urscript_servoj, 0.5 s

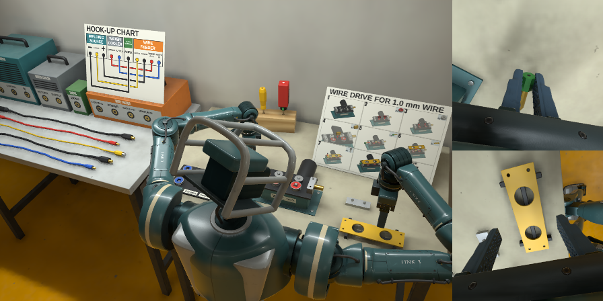R joints 115 79 -96 121 -76 103 -46, 347 -345 117, 0 0 -100, -100 2 0, 77. L joints 104 28 -105 78 -77 85 -22, 544 153 53, 1 0 -100, 94 35 1, 15. Torso joints 295. Base. Camera -533 -292 1045, 69 35 -63, 39 -92 -8
servoj([2.0067, 1.3811, -1.6768, 2.1120, -1.3304, 1.8041, -0.8003]) # right
rq_move(76) # right
servoj([1.8152, 0.4921, -1.8304, 1.3564, -1.3376, 1.4790, -0.3884]) # left
rq_move(219) # left
set_torso([0.295])
set_base([0.000, 0.000, 0.0000])

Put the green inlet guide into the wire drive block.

servoj([2.0059, 1.3819, -1.6774, 2.1130, -1.3315, 1.8030, -0.8004]) # right
servoj([1.8884, 0.6355, -1.7861, 1.7190, -1.3269, 1.5129, -0.4236]) # left
rq_move(236) # left
set_base([0.000, 0.000, -0.0001])
